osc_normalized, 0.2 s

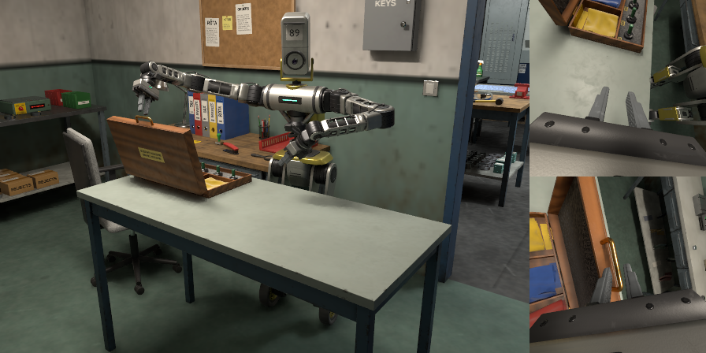R 598 -444 361, 58 29 -76, 81 -13 57, 21. L 396 115 159, -12 -70 -71, -99 16 0, 30. Base. Camera 2037 950 680, -83 -47 -30, -49 87 -1

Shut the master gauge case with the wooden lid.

[0.065, 0.041, -0.088, 0.000, 0.000, 0.000, 0.43, 0.000, 0.000, 0.000, 0.000, 0.000, 0.000, 0.45, 0.000, 0.000, 0.000]
